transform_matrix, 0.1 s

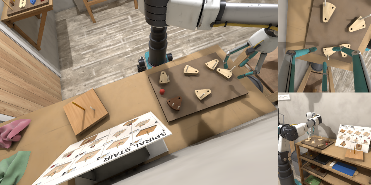R 555 224 103, 0 0 -100, -100 8 0, 65, tips 0 -39 200, 34 19 200, -34 19 200. Base. Camera 828 -222 621, -44 -2 -90, 16 98 -10
matrix: -0.081 -0.997 0.000 0.555 -0.997 0.081 0.002 0.224 -0.002 0.000 -1.000 0.103; gripper: 0.065; thumb: 0.000 -0.039 0.200; index: 0.034 0.019 0.200; middle: -0.034 0.019 0.200
base: 0.000 0.000 0.000

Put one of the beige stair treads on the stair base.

matrix: 0.257 -0.967 -0.002 0.544 -0.967 -0.257 0.002 0.227 -0.003 0.001 -1.000 0.103; gripper: 0.066; index: 0.034 0.020 0.200; middle: -0.034 0.020 0.200
